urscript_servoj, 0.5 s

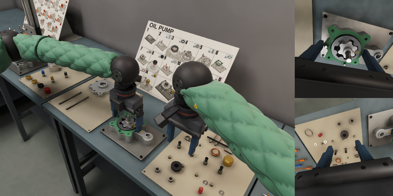R joints 98 52 -85 121 -81 97 -110, 645 -191 905, 0 0 -100, 0 100 0, 60. L joints 90 35 -86 115 92 -94 80, 665 41 832, 0 0 -100, 1 -100 0, 105. Torso joints 455. Base. Camera 251 -380 1388, 62 50 -61, 64 -77 3
servoj([1.7038, 0.8997, -1.4899, 2.1106, -1.4115, 1.6848, -1.9161]) # right
rq_move(115) # right
servoj([1.5761, 0.6186, -1.4945, 2.0121, 1.6018, -1.6378, 1.4023]) # left
rq_move(12) # left
set_torso([0.455])
set_base([0.000, 0.000, 0.0000])

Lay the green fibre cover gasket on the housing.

servoj([1.5787, 0.6201, -1.4924, 2.0122, 1.6061, -1.6413, 1.4013]) # left
rq_move(0) # left
set_base([0.000, 0.000, 0.0001])
